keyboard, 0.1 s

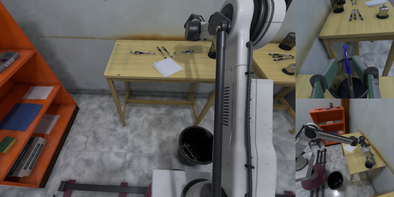R 482 422 824, 90 41 12, 13 0 -99, 29. Base. Camera 1300, 0 79 61, 100 0 0

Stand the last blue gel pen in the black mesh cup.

> a12 r3 w2 j4 z27
